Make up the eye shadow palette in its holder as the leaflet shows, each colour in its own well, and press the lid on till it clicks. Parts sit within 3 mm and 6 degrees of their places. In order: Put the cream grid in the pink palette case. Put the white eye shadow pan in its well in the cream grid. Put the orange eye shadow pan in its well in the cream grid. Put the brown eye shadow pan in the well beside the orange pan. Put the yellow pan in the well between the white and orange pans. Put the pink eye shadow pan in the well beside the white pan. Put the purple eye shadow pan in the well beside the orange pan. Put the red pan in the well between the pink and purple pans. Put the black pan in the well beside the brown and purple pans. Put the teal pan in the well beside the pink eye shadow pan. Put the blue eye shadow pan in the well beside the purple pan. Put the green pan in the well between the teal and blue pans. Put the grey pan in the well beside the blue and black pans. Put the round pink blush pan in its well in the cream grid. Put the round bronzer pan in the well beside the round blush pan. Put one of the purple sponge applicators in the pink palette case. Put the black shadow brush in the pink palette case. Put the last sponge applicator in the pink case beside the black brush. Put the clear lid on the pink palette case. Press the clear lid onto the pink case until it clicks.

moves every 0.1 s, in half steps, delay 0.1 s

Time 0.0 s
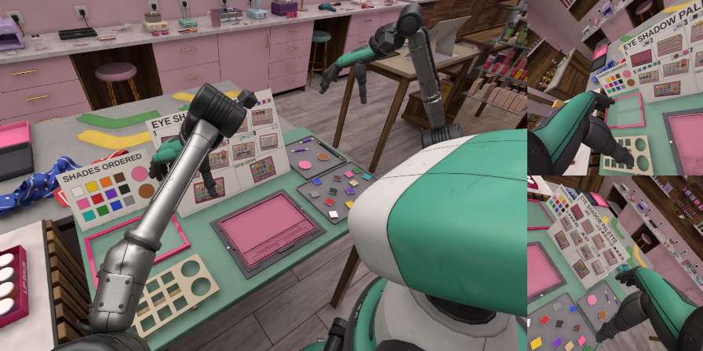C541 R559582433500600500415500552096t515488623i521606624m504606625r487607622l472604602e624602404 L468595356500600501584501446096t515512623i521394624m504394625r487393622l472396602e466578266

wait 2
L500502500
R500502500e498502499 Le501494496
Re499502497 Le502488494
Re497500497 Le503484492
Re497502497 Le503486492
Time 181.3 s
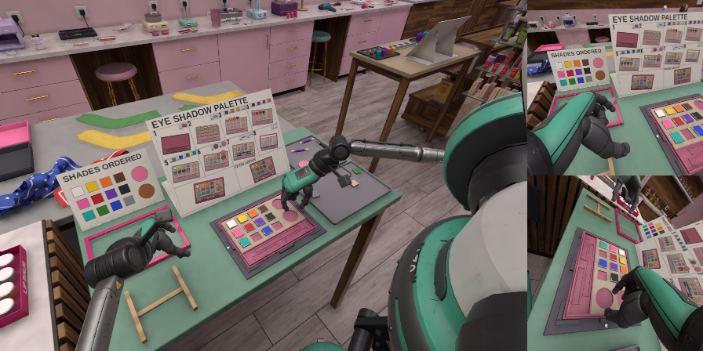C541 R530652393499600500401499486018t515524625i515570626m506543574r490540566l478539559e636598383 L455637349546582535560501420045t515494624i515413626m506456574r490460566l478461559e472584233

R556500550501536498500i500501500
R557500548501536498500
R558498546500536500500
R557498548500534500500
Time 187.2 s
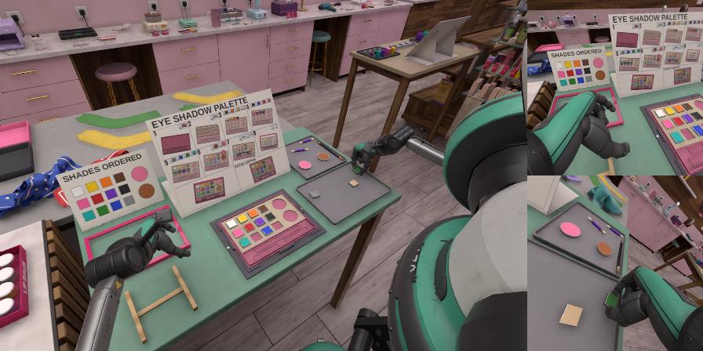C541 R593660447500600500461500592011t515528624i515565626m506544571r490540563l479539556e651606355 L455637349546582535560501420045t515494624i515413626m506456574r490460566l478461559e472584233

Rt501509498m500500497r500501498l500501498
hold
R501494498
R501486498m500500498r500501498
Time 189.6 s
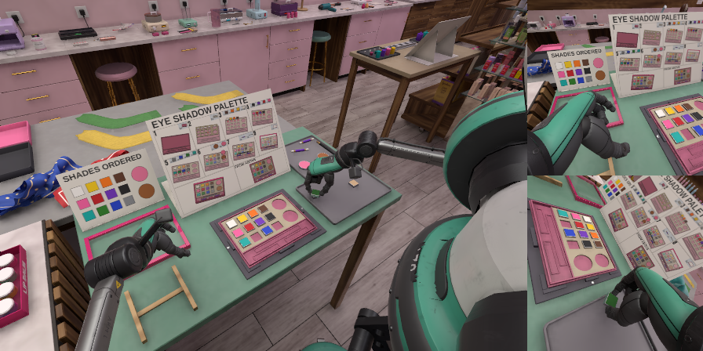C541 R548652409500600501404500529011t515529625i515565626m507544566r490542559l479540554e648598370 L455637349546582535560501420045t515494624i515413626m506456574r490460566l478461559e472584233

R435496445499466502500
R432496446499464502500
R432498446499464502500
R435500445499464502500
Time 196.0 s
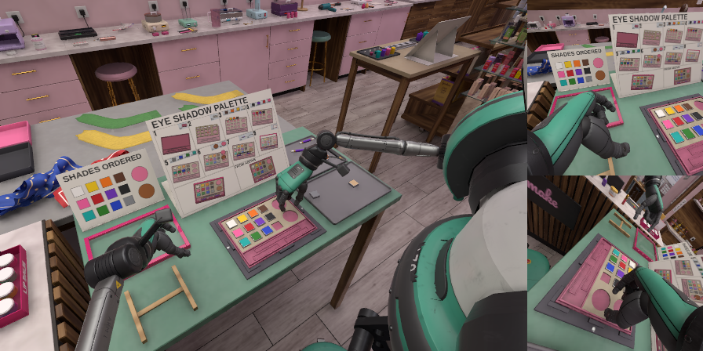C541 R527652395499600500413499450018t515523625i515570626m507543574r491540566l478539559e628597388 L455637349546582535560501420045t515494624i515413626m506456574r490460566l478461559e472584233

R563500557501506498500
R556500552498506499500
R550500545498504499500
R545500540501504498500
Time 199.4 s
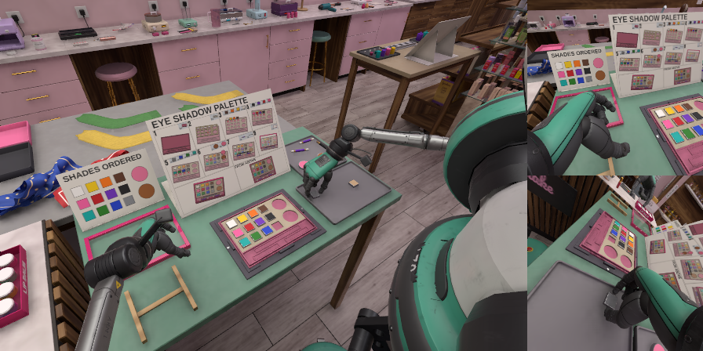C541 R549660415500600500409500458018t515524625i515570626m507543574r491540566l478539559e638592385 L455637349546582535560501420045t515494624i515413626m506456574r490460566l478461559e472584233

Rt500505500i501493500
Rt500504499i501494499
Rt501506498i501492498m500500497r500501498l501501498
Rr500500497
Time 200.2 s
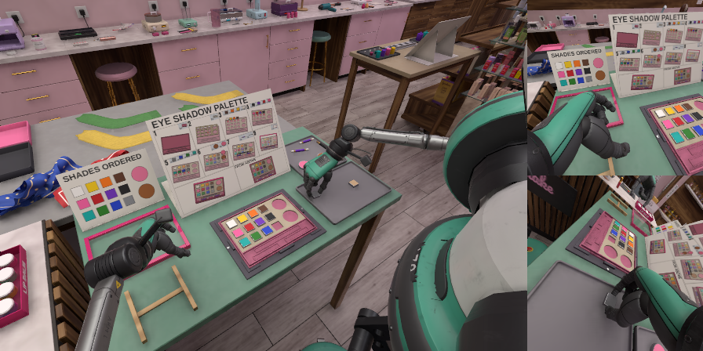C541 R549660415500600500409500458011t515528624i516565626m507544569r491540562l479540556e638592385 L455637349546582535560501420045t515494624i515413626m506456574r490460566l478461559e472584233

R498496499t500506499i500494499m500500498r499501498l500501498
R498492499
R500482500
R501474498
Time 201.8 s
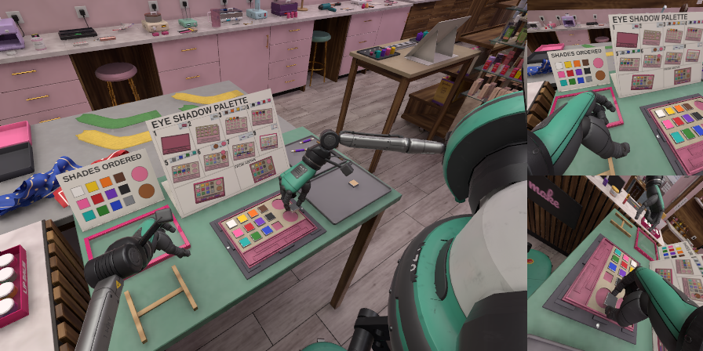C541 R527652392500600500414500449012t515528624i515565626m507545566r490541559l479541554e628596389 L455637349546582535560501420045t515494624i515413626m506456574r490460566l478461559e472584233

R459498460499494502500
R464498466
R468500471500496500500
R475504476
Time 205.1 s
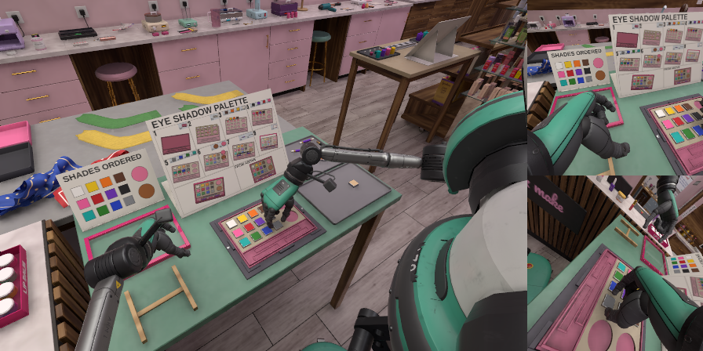C541 R516656380500600500417500444017t515524625i515568626m507545566r490541559l479541554e617605387 L455637349546582535560501420045t515494624i515413626m506456574r490460566l478461559e472584233

Rm500499503r500500502l500499502
Rr500500502
Rm500500501r500500501
Ri500502500
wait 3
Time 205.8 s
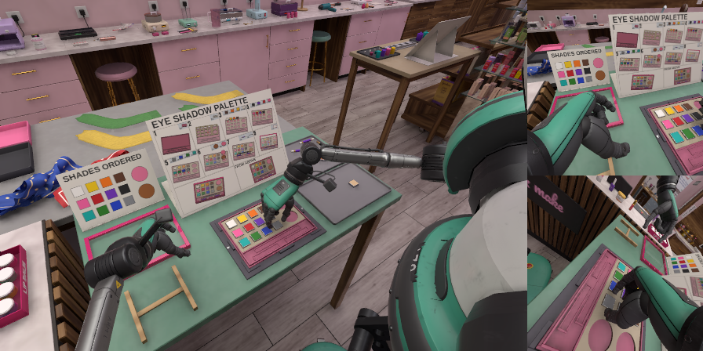C541 R516656380500600500417500444018t515524625i515570626m507544570r490541562l478540556e617605387 L455637349546582535560501420045t515494624i515413626m506456574r490460566l478461559e472584233

R503492503
R504486506500502500500
R509484512500506500500m500500502r500500501l500500501
R511488517500510500500t500499500m499500503r500500502l500500502
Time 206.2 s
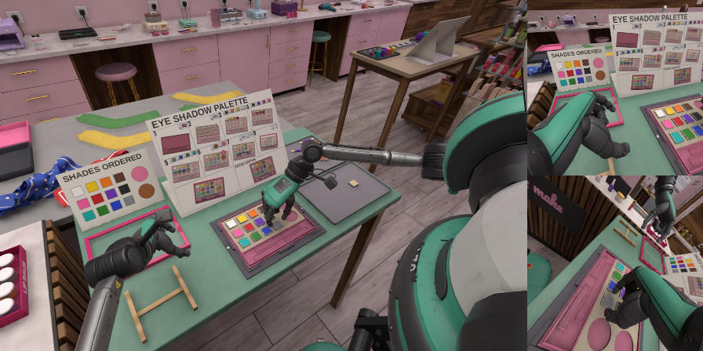C541 R516655381500600500417500444019t515524625i515571626m507544570r490541562l478540556e617605387 L455637349546582535560501420045t515494624i515413626m506456574r490460566l478461559e472584233

R516490525500516500500m499500503
R521494529500522500500t500498500r500500502
R525498537500526500500m500500502l501500501
R527500542500530500500t500498500i500501500r500500502
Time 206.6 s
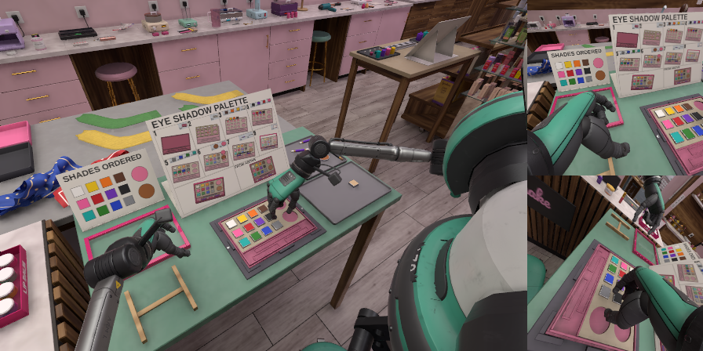C541 R520653387500600500410500455020t515522624i515572626m506543573r490541565l478540558e622602388 L455637349546582535560501420045t515494624i515413626m506456574r490460566l478461559e472584233

R531500545500532500500
R533498544500532500500t500498500i500502500l500499501
R533500544500534500500t500498500
R533500544502534501500
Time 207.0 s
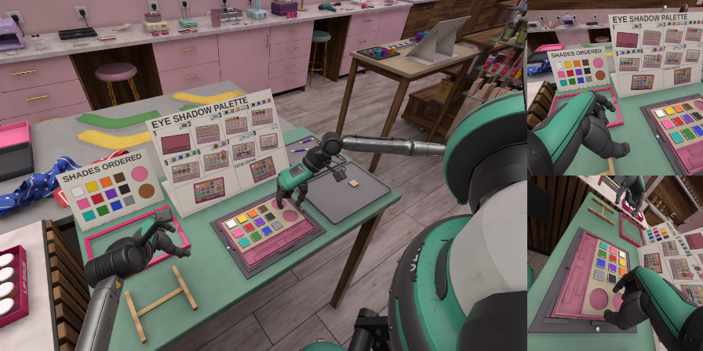C541 R526653396500600500403499477023t515521624i515573626m506543574r490541566l479539559e630596388 L455637349546582535560501420045t515494624i515413626m506456574r490460566l478461559e472584233

R532498546500534500500t500498500i500502500
R532498546500534500500
R532498546501534498500t500498500i499502500
R533500544501532498500
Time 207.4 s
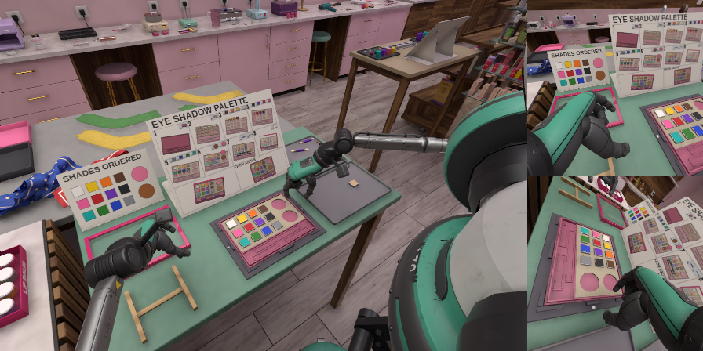C541 R533653405499600500400499502026t515519624i515575626m506544574r490541566l479539559e637592386 L455637349546582535560501420045t515494624i515413626m506456574r490460566l478461559e472584233

R532500546500532500500t500497500i500502500
R532500546500534500500t500498500
R534498546501534498500t500497500i500503500
R534498546503534499500t501499500i500501500
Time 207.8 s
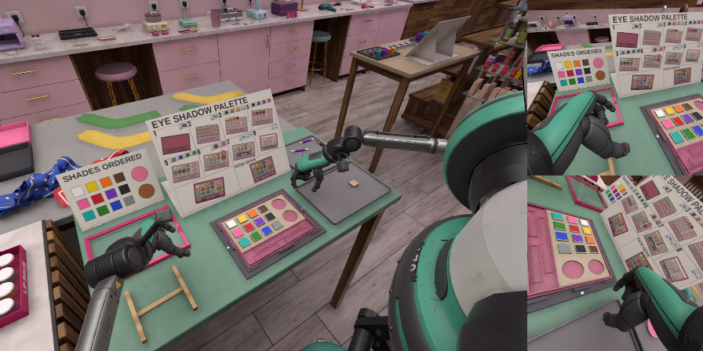C541 R540652415499600499403499525029t514516624i515577626m506544574r490541566l479539559e642592382 L455637349546582535560501420045t515494624i515413626m506456574r490460566l478461559e472584233

R534498546503534499500t501498500i500502500
R534498546500534500500t500498500
R534498546500532500500t500497500i500503500
R532498546501532498500t500498500i500502500
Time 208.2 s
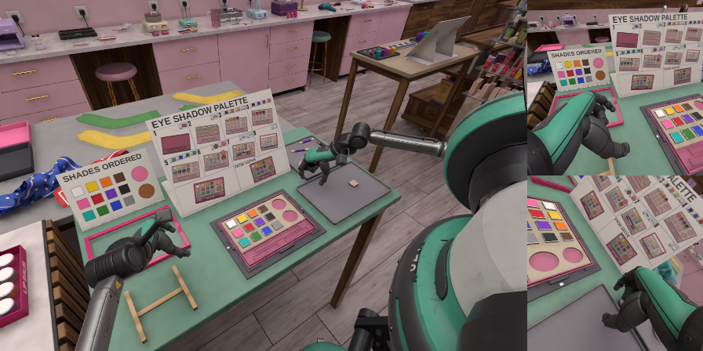C541 R547652425499600500412499548032t515514624i515579626m506544574r490541566l479539559e645595378 L455637349546582535560501420045t515494624i515413626m506456574r490460566l478461559e472584233

R527498550501532498500t500498500i500502500
R516498555500532500500
R498498563500528500500
R484500569501524498500
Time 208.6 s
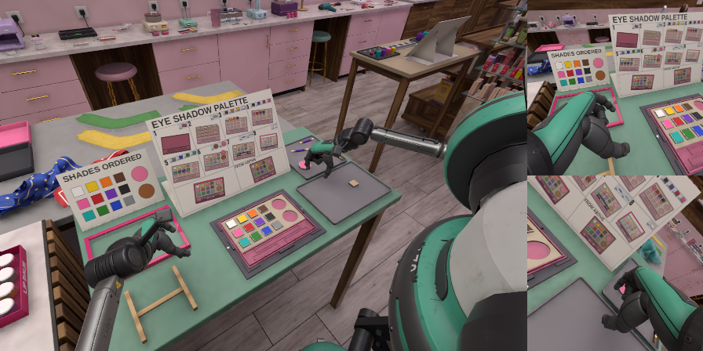C541 R552652435499600500425500567036t515512624i515582626m506544574r490541566l479539559e644598376 L455637349546582535560501420045t515494624i515413626m506456574r490460566l478461559e472584233

R477500570503522499500
R476502561502518501500
R480504550502514501500
R485508537500512500500
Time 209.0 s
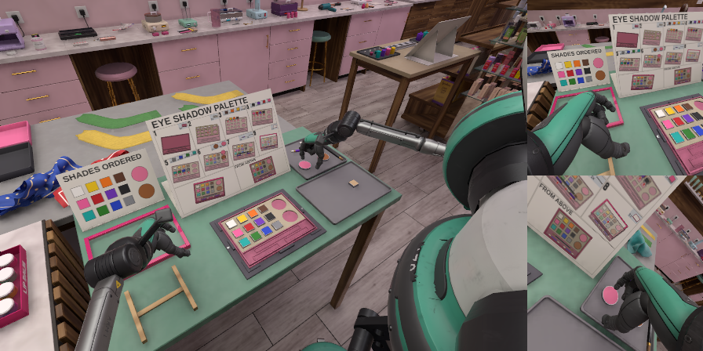C541 R547652449500600500436500577036t515512624i515582626m506544574r490541566l479539559e635599383 L455637349546582535560501420045t515494624i515413626m506456574r490460566l478461559e472584233

R490516522
R495522509502504501500
R499520502
R500516500
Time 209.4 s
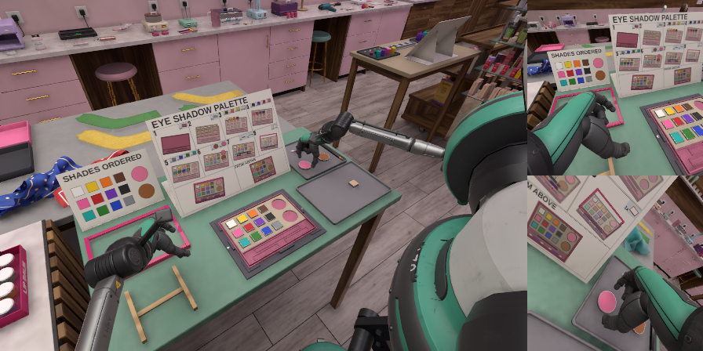C541 R546656453500600500440500580036t515512624i515582626m506544574r490541566l479539559e629601385 L455637349546582535560501420045t515494624i515413626m506456574r490460566l478461559e472584233

R500508500
hold
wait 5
R500502500
R497504501
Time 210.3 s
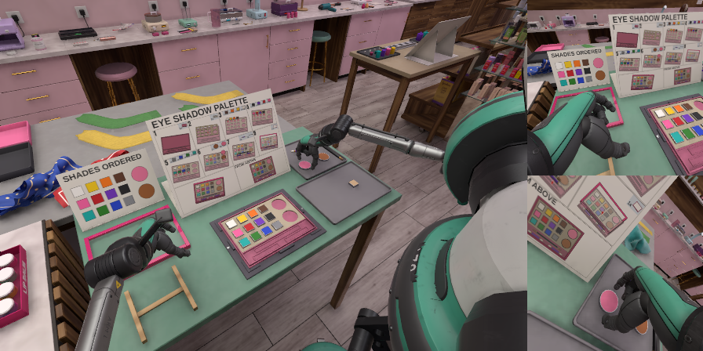C541 R546657453500600500440499580036t515512624i515582626m506544574r490541566l479539559e629602384 L455637349546582535560501420045t515494624i515413626m506456574r490460566l478461559e472584233

R497504501
R497504501
R498506499
R498508499
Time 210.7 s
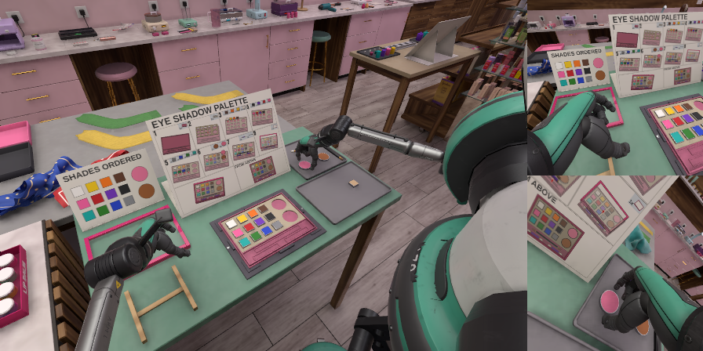C541 R545658453500600500440499580036t515512624i515582626m506544574r490541566l479539559e628602384 L455637349546582535560501420045t515494624i515413626m506456574r490460566l478461559e472584233

R500508500
R500508500
R500506500
R500500500
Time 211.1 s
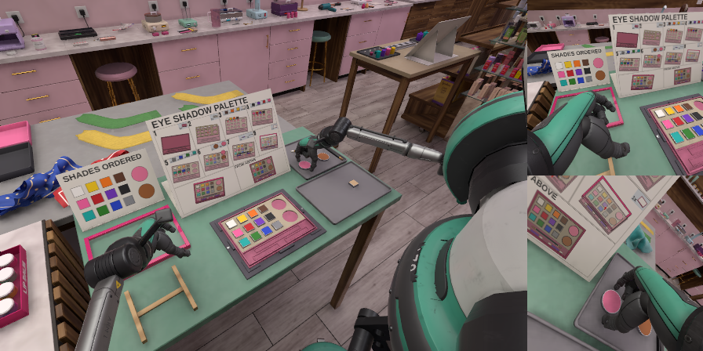C541 R545660453500600500440499580036t515512624i515582626m506544574r490541566l479539559e628603384 L455637349546582535560501420045t515494624i515413626m506456574r490460566l478461559e472584233

hold
Ri500501499
hold
hold
hold
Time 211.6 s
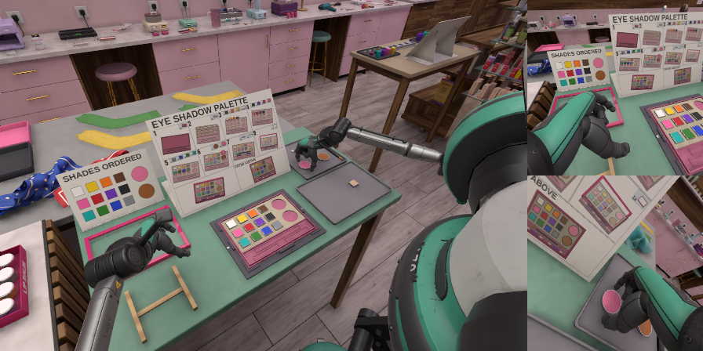C541 R545660453500600500440499580036t515512624i515582625m506544574r490541566l479539559e628603384 L455637349546582535560501420045t515494624i515413626m506456574r490460566l478461559e472584233

Ri500499501
Rt500505500i500495501
Ri500495500
Ri500495500
Rt500504500i500495500
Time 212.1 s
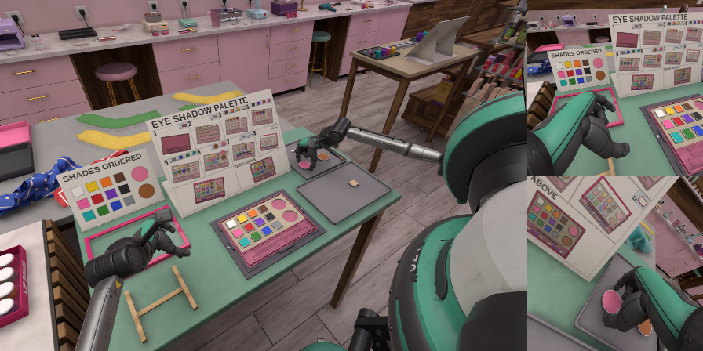C541 R545660453500600500440499580030t515515624i515578625m506544574r490541566l479539559e628603384 L455637349546582535560501420045t515494624i515413626m506456574r490460566l478461559e472584233

Ri500495500
Rt500504500i500494500
Rt500501500i500497500
Rt501506499i501494499m500500498r500500498l500500498
Rm500500497r500500497l501500497
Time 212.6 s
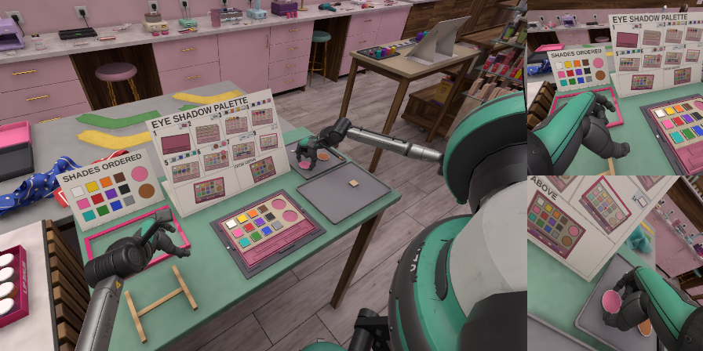C541 R545660453500600501440499580027t515517625i515575626m506543574r490541566l479539559e628603384 L455637349546582535560501420045t515494624i515413626m506456574r490460566l478461559e472584233

R500496500t501507499i501493499m500500497r500500497
R500488500t500507499m500500497r500500497l501501497
R500478500m500500497r500500497
R501468498m500500497r500500497
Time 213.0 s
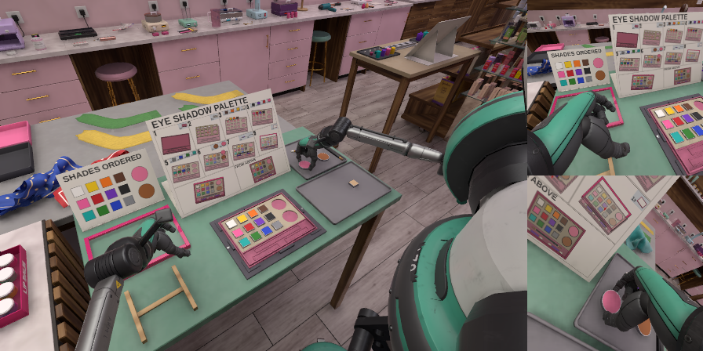C541 R545659453500600500440499580026t515518624i515574626m506544571r490540563l479539556e628603384 L455637349546582535560501420045t515494624i515413626m506456574r490460566l478461559e472584233

R503466491500498500500m500500497l500501499
R509470480500494500500
R517480464498492499500i500493499r500501498
R525488447498488499500
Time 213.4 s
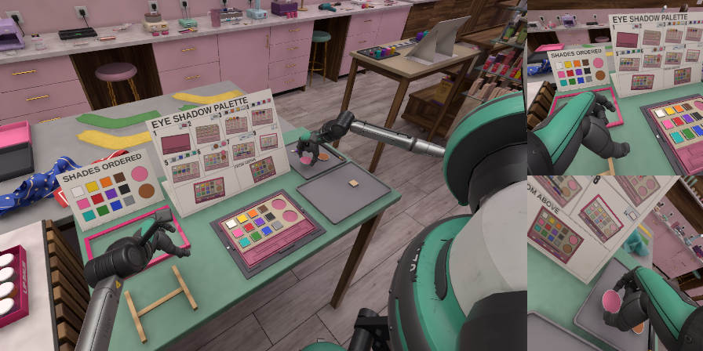C541 R546653451500600501438499579026t515518624i515574626m506544567r490540560l479541554e631600384 L455637349546582535560501420045t515494624i515413626m506456574r490460566l478461559e472584233

R531494437500484500500
R534498429500482500500
R517498430500480500500
R485498435498476499500
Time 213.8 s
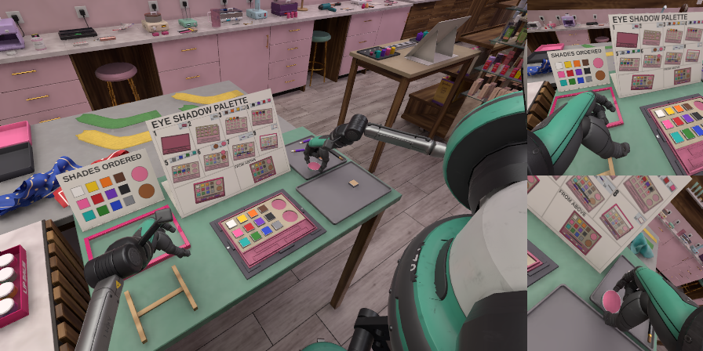C541 R551651441500600501432499573026t515518624i515574625m506544567r490541559l479541554e641598378 L455637349546582535560501420045t515494624i515413626m506456574r490460566l478461559e472584233

R455498441498472499500
R440500442498470499500
R436500441500470500500
R437500439500470500500
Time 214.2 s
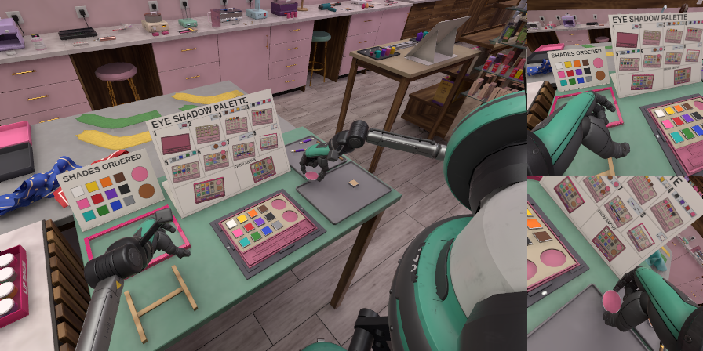C541 R545651426500600500418500558026t515518624i515574625m506544567r490541559l479541554e642597378 L455637349546582535560501420045t515494624i515413626m506456574r490460566l478461559e472584233

R440498442500470500500
R443496445499472502500
R446496449499474502500
R449498452499478502500
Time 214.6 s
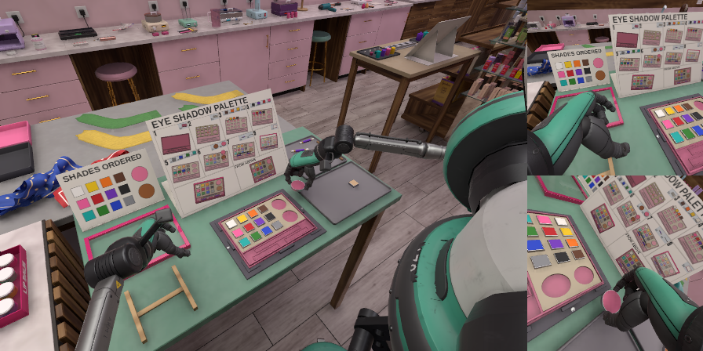C541 R532651414500600501408500539026t515518624i515574625m506544567r490541559l479541554e636598383 L455637349546582535560501420045t515494624i515413626m506456574r490460566l478461559e472584233

R454500458500480500500
R458498464500480500500
R466502471497484501500
R478510479499488502500
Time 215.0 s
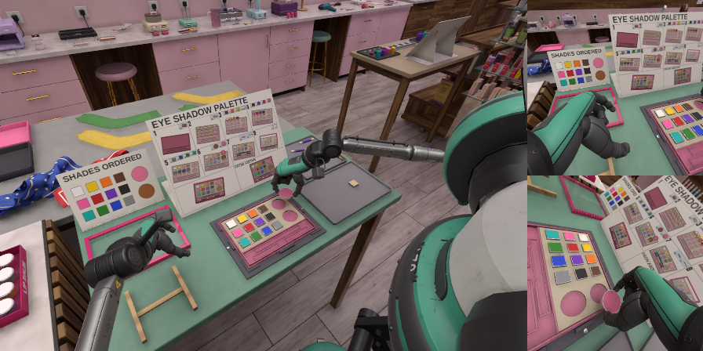C541 R523651405500600501403500525026t515518624i515574625m506544567r490541559l479541554e629600385 L455637349546582535560501420045t515494624i515413626m506456574r490460566l478461559e472584233

R488516487
R495520492500498500500
R497518497
R498516499
